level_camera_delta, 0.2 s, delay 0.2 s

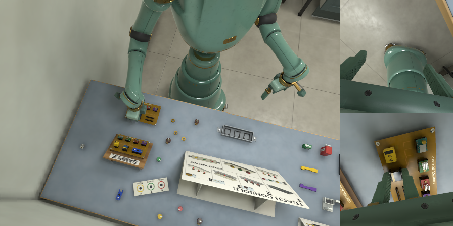R -146 1043 385, 0 100 0, 25 0 97, 22. L 504 1017 492, 0 100 0, -91 0 -41, 110. Base. Camera 1896, 0 94 35, 100 0 0

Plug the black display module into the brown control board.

R500500500500500500514 L500500500 B500500500
